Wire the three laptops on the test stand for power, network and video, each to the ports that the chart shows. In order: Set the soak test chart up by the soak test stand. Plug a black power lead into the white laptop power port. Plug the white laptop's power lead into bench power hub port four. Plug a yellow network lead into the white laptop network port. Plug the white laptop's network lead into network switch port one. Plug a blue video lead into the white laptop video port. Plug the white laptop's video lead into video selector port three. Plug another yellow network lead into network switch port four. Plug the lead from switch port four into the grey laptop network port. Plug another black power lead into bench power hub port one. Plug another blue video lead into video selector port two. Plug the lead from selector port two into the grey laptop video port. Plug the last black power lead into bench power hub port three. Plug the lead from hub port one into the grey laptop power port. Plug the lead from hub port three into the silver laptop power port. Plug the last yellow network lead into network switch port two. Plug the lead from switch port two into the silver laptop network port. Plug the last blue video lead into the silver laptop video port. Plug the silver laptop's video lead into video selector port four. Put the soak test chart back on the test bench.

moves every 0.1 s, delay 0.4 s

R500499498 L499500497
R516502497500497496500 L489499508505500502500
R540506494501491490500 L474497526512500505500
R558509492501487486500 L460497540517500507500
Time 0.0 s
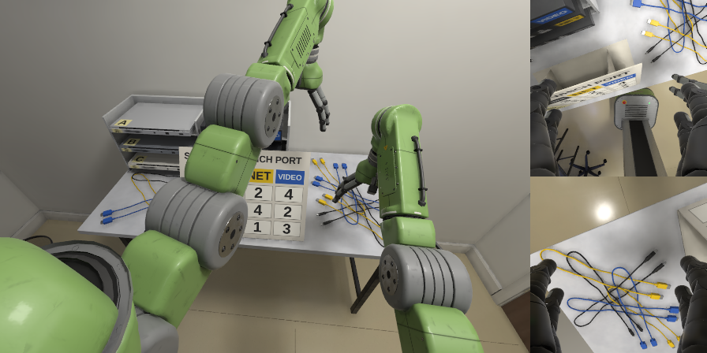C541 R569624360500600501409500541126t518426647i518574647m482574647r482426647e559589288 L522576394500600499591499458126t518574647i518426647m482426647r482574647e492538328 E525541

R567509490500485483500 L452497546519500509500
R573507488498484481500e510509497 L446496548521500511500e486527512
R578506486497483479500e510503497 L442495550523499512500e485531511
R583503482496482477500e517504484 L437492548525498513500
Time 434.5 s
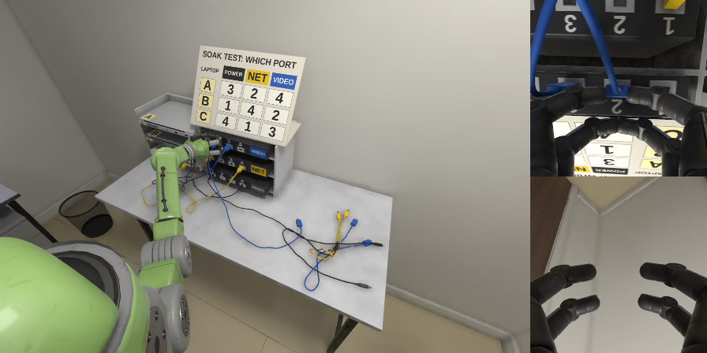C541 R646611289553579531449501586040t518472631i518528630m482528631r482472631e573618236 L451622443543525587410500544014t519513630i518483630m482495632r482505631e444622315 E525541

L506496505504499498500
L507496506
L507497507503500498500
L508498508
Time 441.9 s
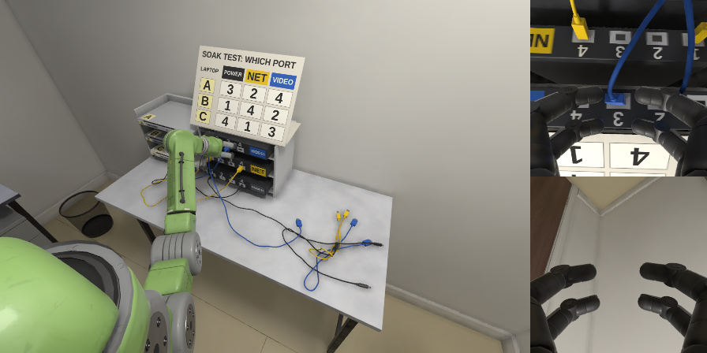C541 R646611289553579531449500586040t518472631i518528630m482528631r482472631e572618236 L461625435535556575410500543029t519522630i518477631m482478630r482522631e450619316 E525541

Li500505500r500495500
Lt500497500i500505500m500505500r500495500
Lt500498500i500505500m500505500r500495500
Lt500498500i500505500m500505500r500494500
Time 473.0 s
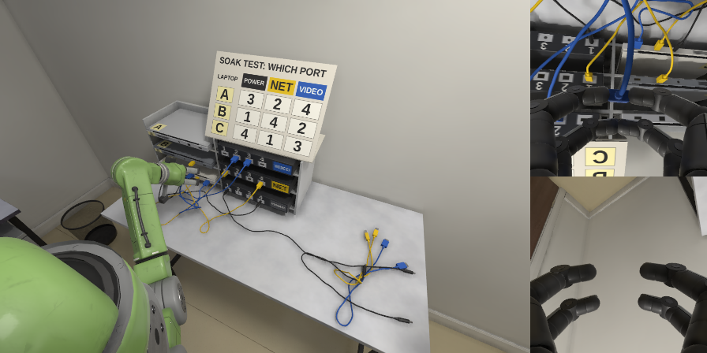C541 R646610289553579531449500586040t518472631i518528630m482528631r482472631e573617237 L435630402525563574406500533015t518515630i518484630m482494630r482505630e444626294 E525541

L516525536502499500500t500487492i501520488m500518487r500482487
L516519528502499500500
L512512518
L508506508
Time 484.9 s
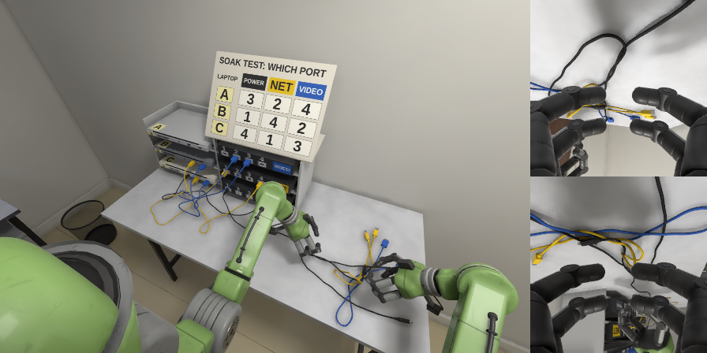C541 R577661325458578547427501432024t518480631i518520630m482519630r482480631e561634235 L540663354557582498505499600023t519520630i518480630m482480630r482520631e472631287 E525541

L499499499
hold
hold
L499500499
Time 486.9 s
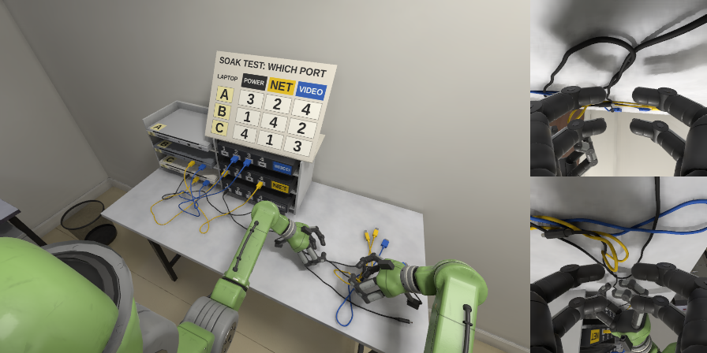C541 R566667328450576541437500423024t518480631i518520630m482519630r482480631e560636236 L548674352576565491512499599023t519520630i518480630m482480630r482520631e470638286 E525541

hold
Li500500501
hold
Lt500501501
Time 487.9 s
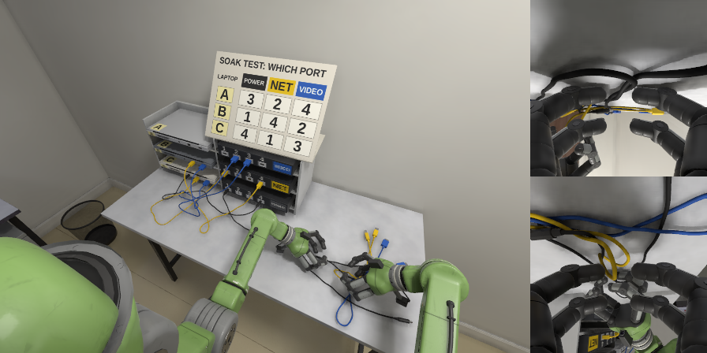C541 R563671330450576541437500423022t518481631i518519630m482519630r482481631e559637237 L549680352578561491511499599022t519519630i518481630m482481630r482519631e470639286 E525541

Rt500503500i500495500m500495500r500505500 Lt500497500i500505500m500506500r500495500
Rt500504500i500495500m500495500r500505500 Lt500496500i500505500m500506500r500495500
Rt500504500i500495500m500495500r500505500 Lt500496500i500505500m500506500r500495500
Rt500504500i500495500m500495500r500505500 Lt500496500i500505500m500506499r500495500
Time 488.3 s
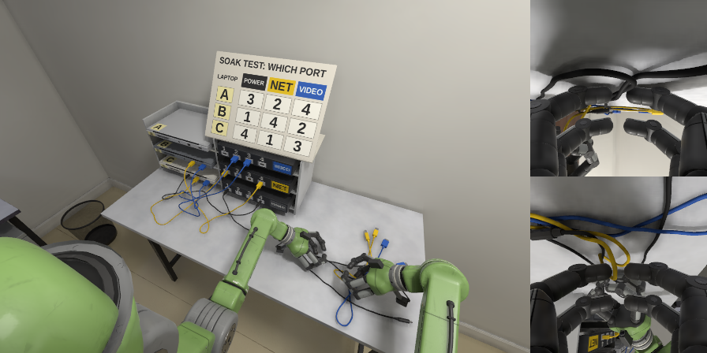C541 R562671330450576541437500423009t518487631i518512631m482512630r482487631e559637237 L549680352578561492511499599011t519514631i518487631m482488631r482513631e470639286 E525541

Rt500505500i500494500m500495500r500506500 Lt500496500i500505500m500506499r500494500
Rt500501499i500498499m500494499r500506499 Lt500495500i500506500r500493499
R500500500500499500500t500504496i500494496m500494496r500506496 Lt500498498i500505497m500506496r500494496
Rt500510493i500486491m500487491r500513491 Lt500493495i500513492m500514490r500487490
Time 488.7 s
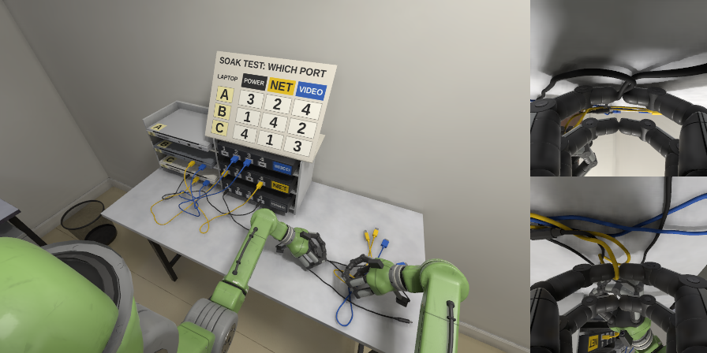C541 R562671330450576541437500423000t518491631i518507631m482507631r482493631e559637237 L549680352578561492511499599003t519510631i518491631m482494632r482507631e470639286 E525541

Rt500514491i500481487m500481486r500519486 Lt500488492i500519487m500520485r500481486
Rt500514490i500479486m500480485r500520485 Lt500487492i500520486m500521484r500479485
L499500499m500521485
Rt500514491m500481486 L498498500i500520487r500480486
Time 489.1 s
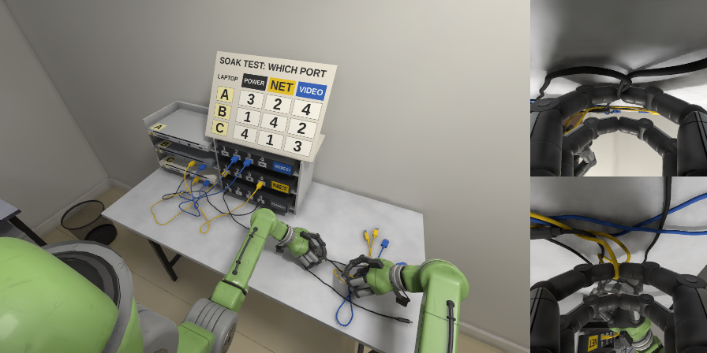C541 R563671331450576541437500422000t518491632i518507632m482506633r482494633e559637237 L549679352578561492511499599001t519509632i518492632m482494633r482506633e470639286 E525541

L495494500
L492490500t500489493i500518489m500519487r500482488
L492491499t500493496i500513493m500514492r500487492
L495495499t500494497i500511495m500512494r500489494
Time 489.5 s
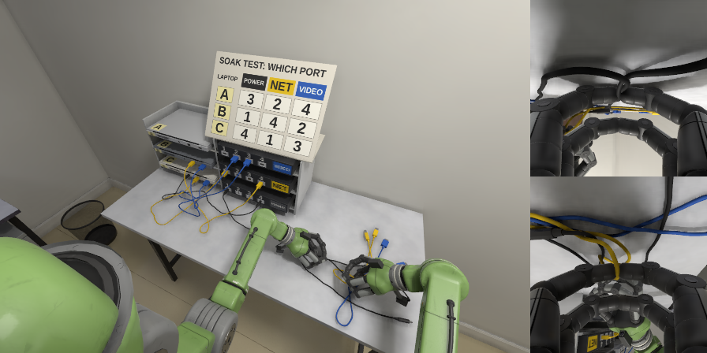C541 R563671330450576541437500422000t518492631i518507631m482505631r482495631e559637237 L549680352578561491511499599000t519508630i518492631m482495632r482505631e470639286 E525541

R500499499 Li500511494m500512493
hold
hold
hold
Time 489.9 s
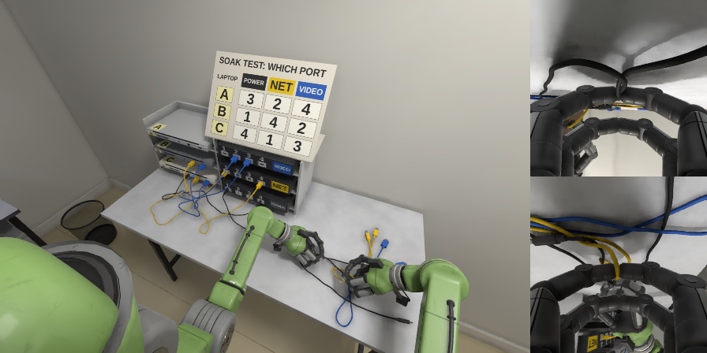C541 R562671330450576541437500422000t518492631i518507631m482505631r482495631e559637237 L546677352578561492511499599000t519508631i518492631m482495632r482505631e469639285 E525541

L497498500
L493498502
L487497503
L482495504500499500500
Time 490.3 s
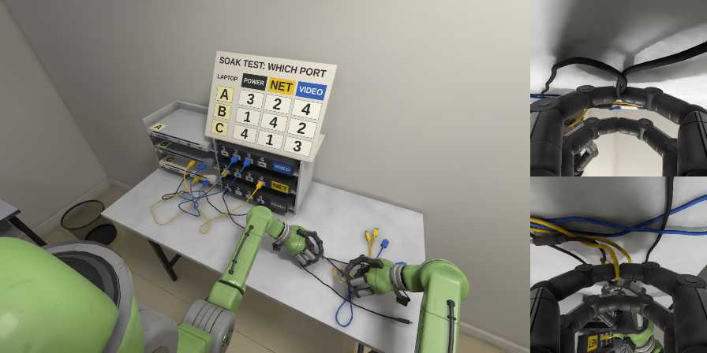C541 R563671330450576541437500422000t518492631i518507631m482505631r482495631e559637237 L546677352578561491511500599000t519508631i518492632m482495632r482506632e469639285 E525541

L479495506500498500500
L478496507
L478496507500498500500
L480495507
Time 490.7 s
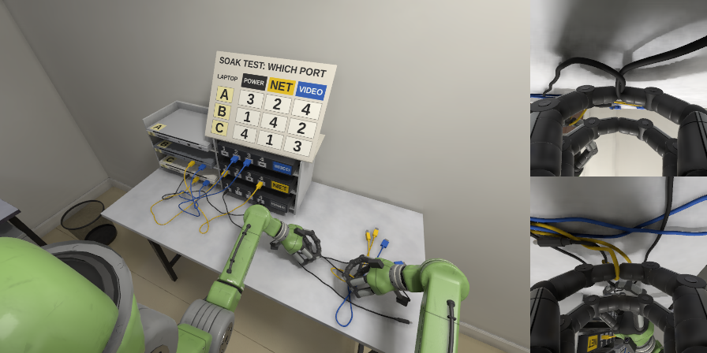C541 R563671330450576541437500422000t518492631i518507631m482505631r482495631e559637237 L544676353579561491511500599000t519508631i518492632m482495632r482506632e468639285 E525541

L480496506500499500500
L479496507500498500500
L479496506
L481496506500499500500
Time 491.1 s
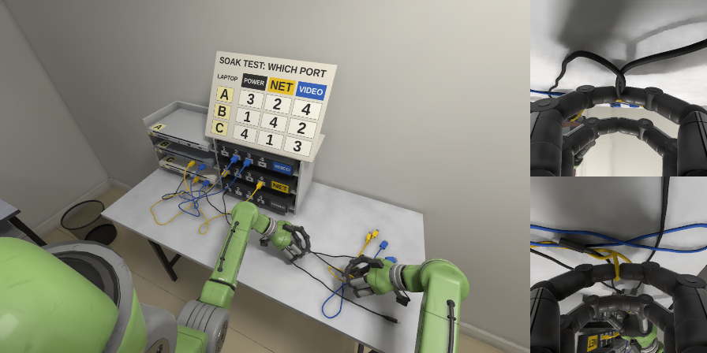C541 R563671330450576541437500422000t518492631i518507631m482505631r482495631e559637237 L535674356579561493509499600000t519508631i518492632m482495632r482506632e466639285 E525541

L486497505500499500500
L490499503
L495499500
hold
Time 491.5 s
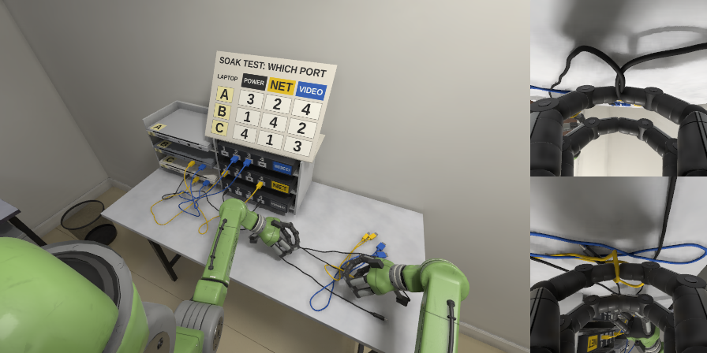C541 R563671330450576541437500422000t518492631i518507631m482505631r482495631e559637237 L525673359579561495506500600000t519508631i518492632m482495632r482506632e463638286 E525541

hold
hold
hold
hold
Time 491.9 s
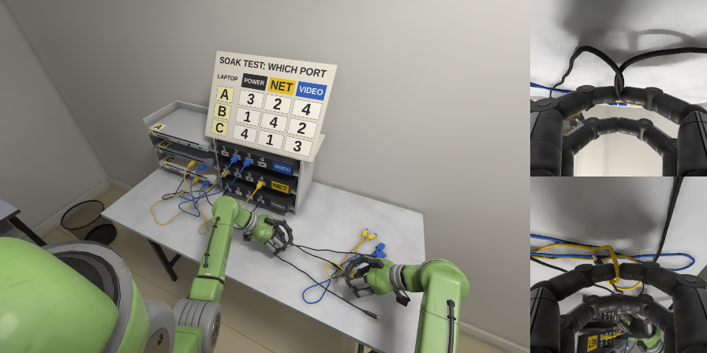C541 R563671330450576541437500422000t518492631i518507631m482505631r482495631e559637237 L521672361579561496505500600000t519508631i518492632m482495632r482506632e462638287 E525541

L497496500500499500500
L494492501
L490488501501498501500
L487484502501497501500
L485481503500497500500
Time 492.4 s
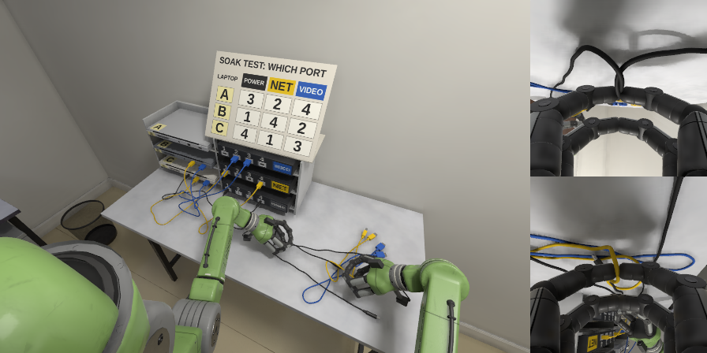C541 R563671330450576541437500422000t518492631i518507631m482505631r482495631e559637237 L521672361579561496505500600000t519508631i518492632m482495632r482506632e462638287 E525541

L484479503500497500500
L483478503500497501500
L482478504500497501500
L483479504500498501500
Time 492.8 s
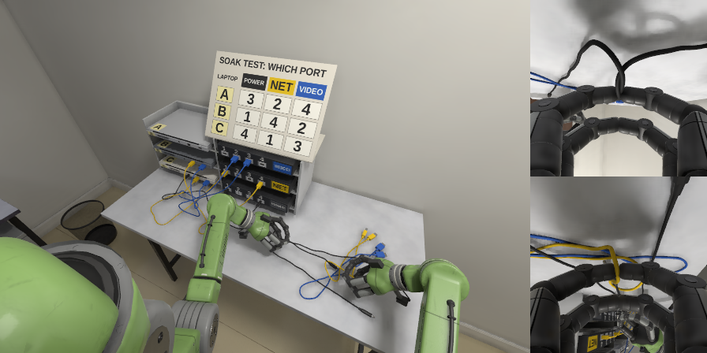C541 R563671330450576541437500422000t518492631i518507631m482505631r482495631e559637237 L518669361579562499503499600000t519508631i518492632m482495632r482506632e461637286 E525541

L482480504500498501500
L482480504499497500500
L482479503499497500500
L484479502500497501500
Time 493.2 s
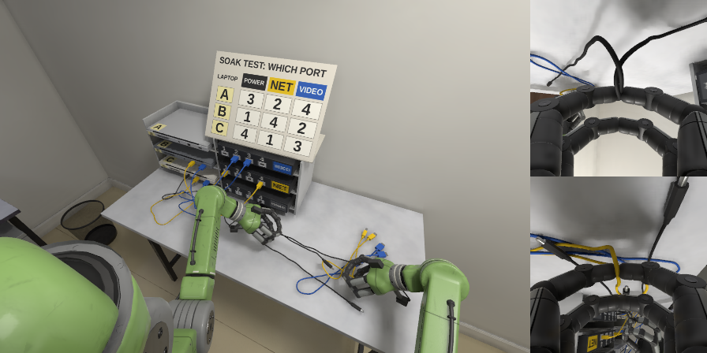C541 R563671330450576541437500422000t518492631i518507631m482505631r482495631e559637237 L510659364578562503497499600000t519508631i518492632m482495632r482506632e459635286 E525541

L484480502500497501500
L485481503500497501500
L485482503
L489486502500498500500
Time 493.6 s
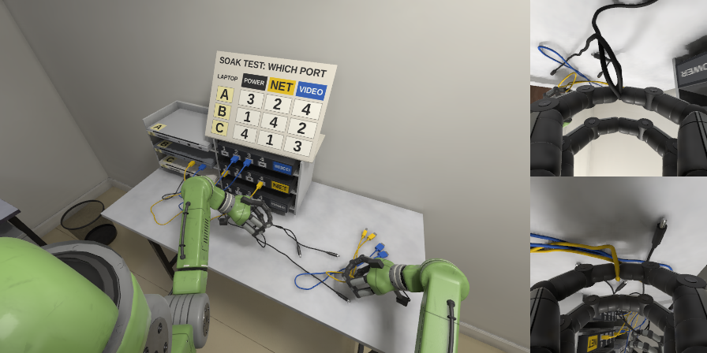C541 R563671330450576541437500422000t518492631i518507631m482505631r482495631e559637237 L502650366578563506493500600000t519508631i518492632m482495632r482506632e457632288 E525541

L492490501
hold
hold
hold
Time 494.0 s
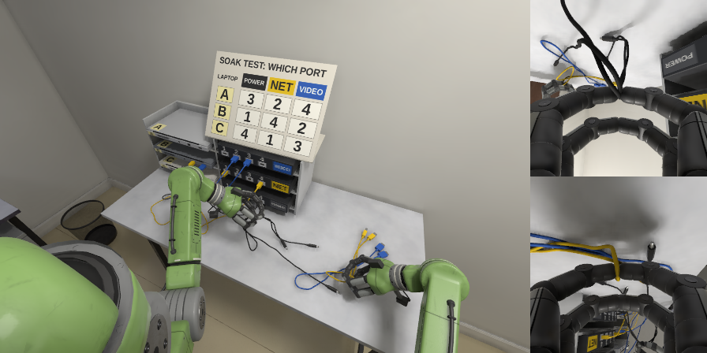C541 R563671330450576541437500422000t518492631i518507631m482505631r482495631e559637237 L495642367576564509489499599000t519508631i518492632m482495632r482506632e456628289 E525541

hold
hold
L501498499
hold
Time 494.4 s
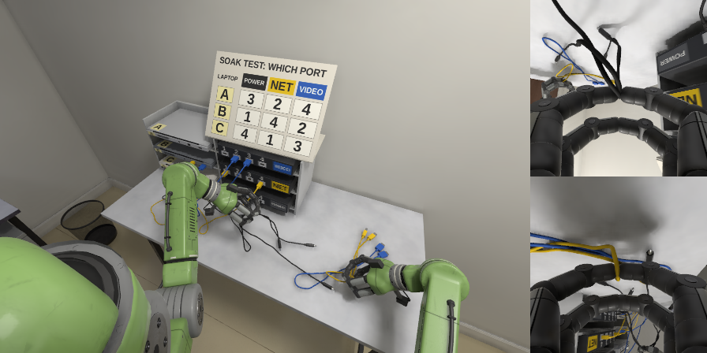C541 R563671330450576541437500422000t518492631i518507631m482505631r482495631e559637237 L493640368576564510487499599000t519508631i518492632m482495632r482506632e455627290 E525541

hold
hold
hold
hold
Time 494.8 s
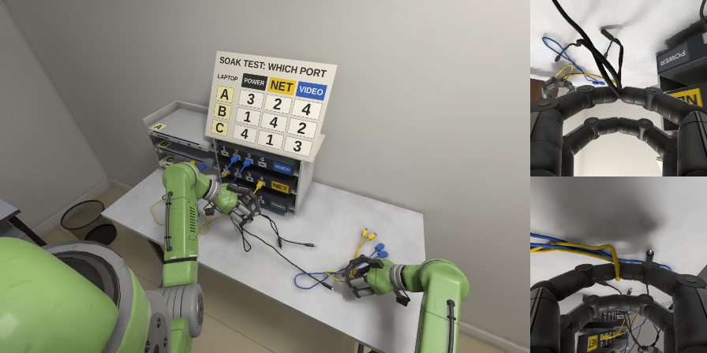C541 R563671330450576541437500422000t518492631i518507631m482505631r482495631e559637237 L493640368576564510488499599000t519508631i518492632m482495632r482506632e455627290 E525541

hold
L499503498
L498509497500500501500
L497517496500501501500
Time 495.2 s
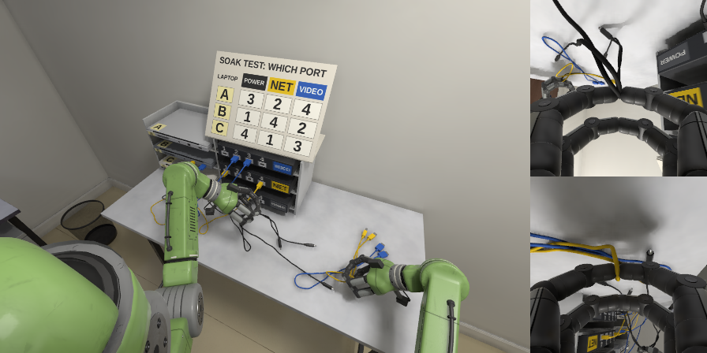C541 R563671330450576541437500422000t518492631i518507631m482505631r482495631e559637237 L494640368576564510488499599000t519508631i518492632m482495632r482506632e455627290 E525541

L495523495500502501500
L495527494500502502500
L495529494
L495530494500501502500
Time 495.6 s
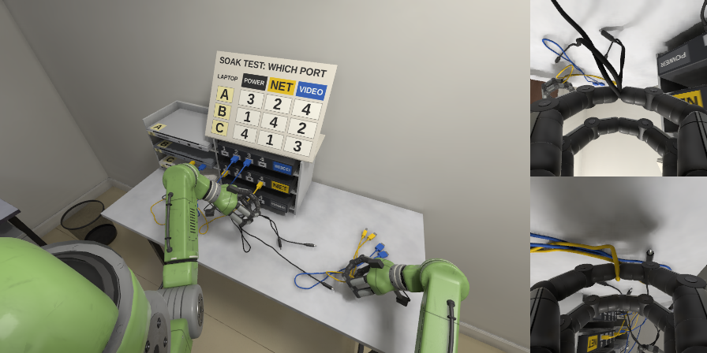C541 R563671330450576541437500422000t518492631i518507631m482505631r482495631e559637237 L493642368576564510488499599000t519508631i518492632m482495632r482506632e455628289 E525541

L495531494500501502500
L495530494500502502500
L494529495500502502500
L494528495500502502500
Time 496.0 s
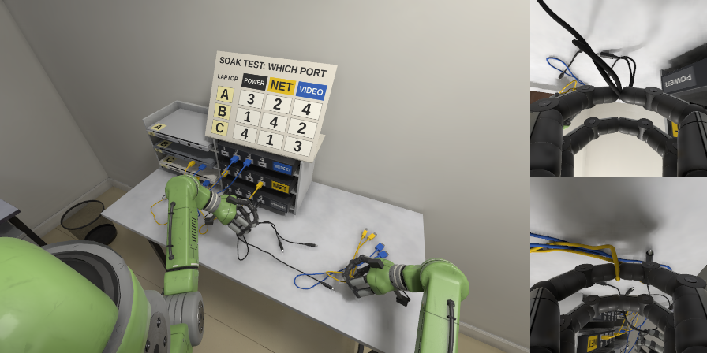C541 R563671330450576541437500422000t518492631i518507631m482505631r482495631e559637237 L491653366575566508490499600000t519508631i518492632m482495632r482506632e455632287 E525541

L494526495500501502500
L496519496
L498512496501500501500
L499506497
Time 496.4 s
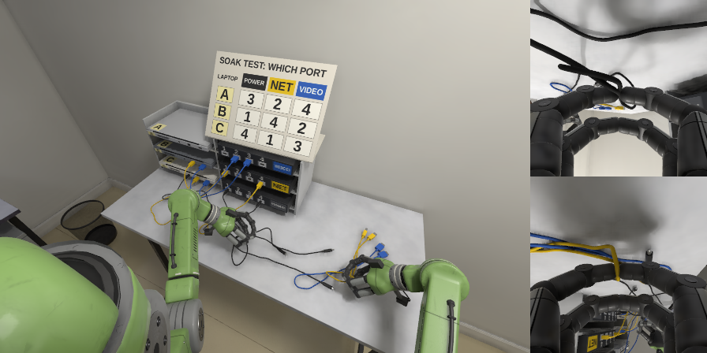C541 R563671330450576541437500422000t518492631i518507631m482505631r482495631e559637237 L489665364574567506492499600000t519508631i518492632m482495632r482506632e455635285 E525541

hold
hold
hold
hold
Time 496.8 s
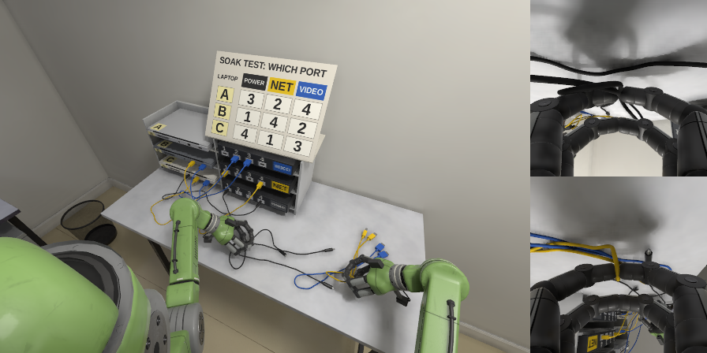C541 R563671330450576541437500422000t518492631i518507631m482505631r482495631e559637237 L487675362572569505494499600000t519508631i518492632m482495632r482506632e455638284 E525541

hold
hold
Lr500489493
Lt500498498i500505496m500505495r500495496
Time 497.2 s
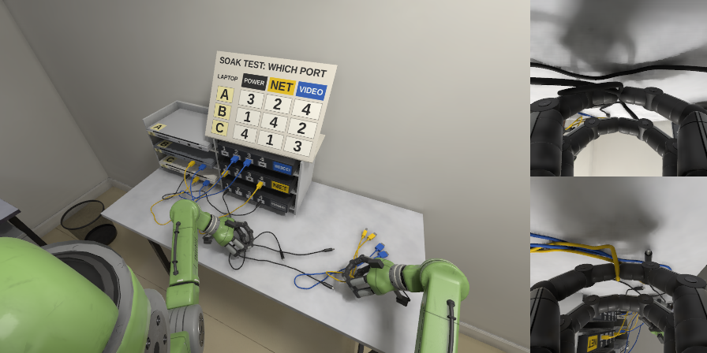C541 R563671330450576541437500422000t518492631i518507631m482505631r482495631e559637237 L487676362572569505494499600000t519508631i518492632m482495632r482506632e455638283 E525541

Lt500508499i500493498m500492497r500508498
Lt500516500i500484499m500481499r500518499
Lt500516501i500482500m500481500r500518500
Li500488501
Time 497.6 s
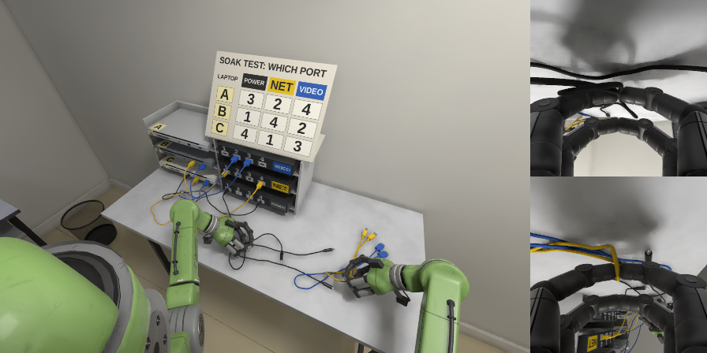C541 R563671330450576541437500422000t518492631i518507631m482505631r482495631e559637237 L487676362572569505494499600000t519508631i518492632m482495632r482506632e455638283 E525541

Lt500503500r500506500
hold
hold
hold
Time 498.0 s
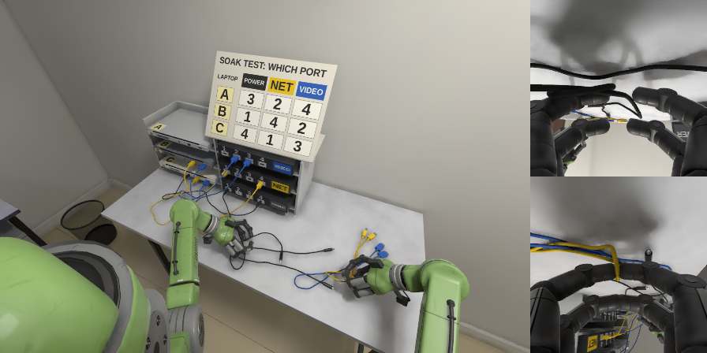C541 R563671330450576541437500422000t518492631i518507631m482505631r482495631e559637237 L487676362572569505494499600021t519520631i518483630m482484631r482517630e455638283 E525541

hold
hold
hold
hold
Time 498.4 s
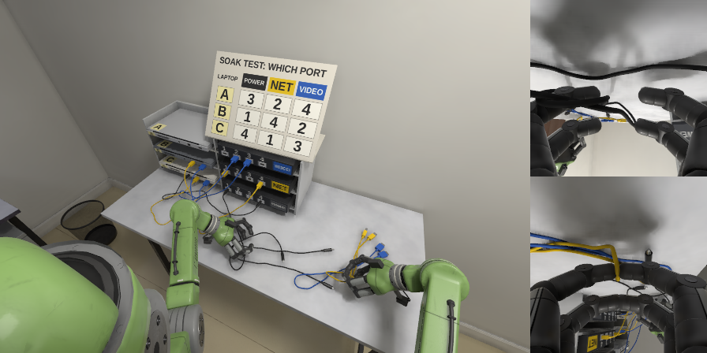C541 R563671330450576541437500422000t518492631i518507631m482505631r482495631e559637237 L487676362572569505494499600035t519526631i518475631m482475631r482525631e455638283 E525541

L500498499
L500494499
L500488500
L502478500500500501500
L504470500
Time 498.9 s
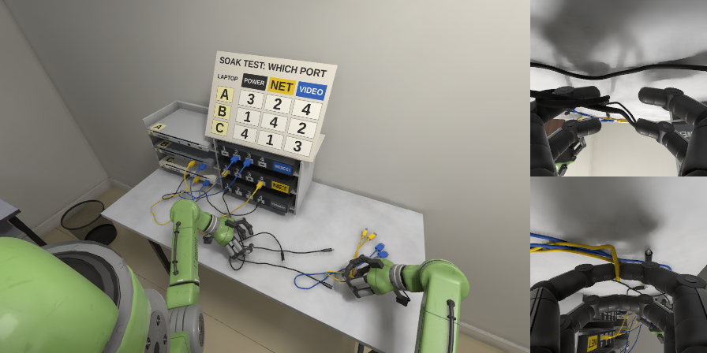C541 R563671330450576541437500422000t518492631i518507631m482505631r482495631e559637237 L487676362572569505494499600035t519526631i518475631m482475631r482526631e455638283 E525541

L509465500500501503500
L515463501499501504500
L518462501499500505500
L519462500500500505500
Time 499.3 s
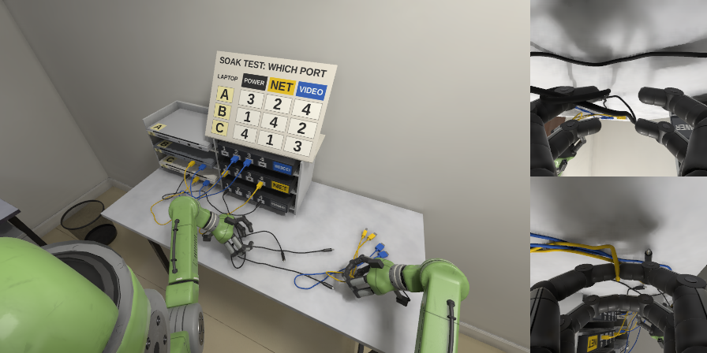C541 R563671330450576541437500422000t518492631i518507631m482505631r482495631e559637237 L487671362572569505494499600035t519526631i518475631m482475631r482526631e455637284 E525541

L518464500500501505500
L516468500499501505500
L512476500
L508484499500500502500
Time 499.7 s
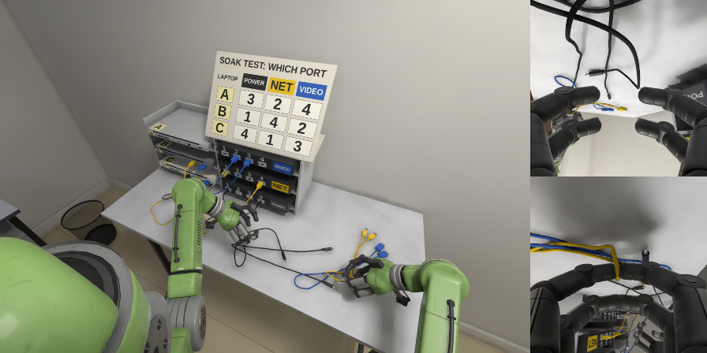C541 R563671330450576541437500422000t518492631i518507631m482505631r482495631e559637237 L492658363568573505494499600035t519526631i518475631m482475631r482526631e457631286 E525541

L504492499
L501497499
hold
hold
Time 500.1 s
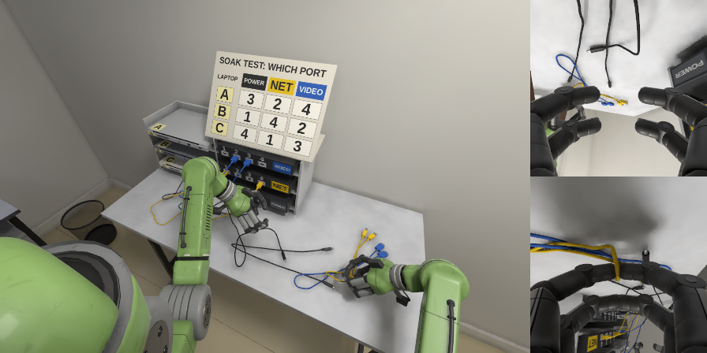C541 R563671330450576541437500422000t518492631i518507631m482505631r482495631e559637237 L499643363563578504494499600035t519526631i518475631m482475631r482526631e459625290 E525541

R500495499501501500500
R501489498502501501500
R502480497502502502500
R503473496502502504500
R503468496503502504500
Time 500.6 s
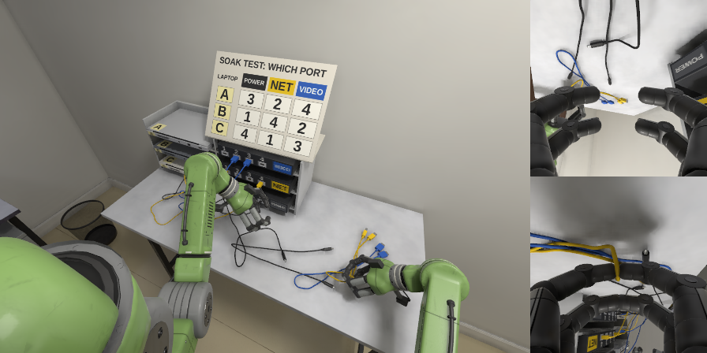C541 R563671330450576541437500422000t518492631i518507631m482505631r482495631e559637237 L500641363562579504494499600035t519526631i518475631m482475631r482526631e460624290 E525541

R503465496504502504500
R504465495504502504500
R505465494503502504500
R504465495503503504500
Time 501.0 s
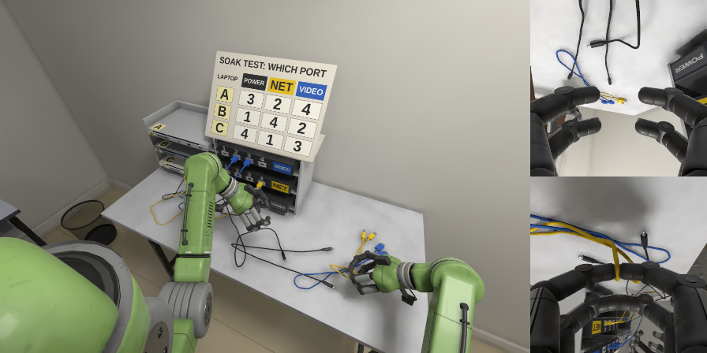C541 R563664330449573544435501424000t518492631i518507631m482505631r482495631e559635236 L500641363562578504494499600035t519526631i518475631m482475631r482526631e460624290 E525541

R503464497503503504500
R503465499502503503500
R504465500502503502500
R504465501501503501500
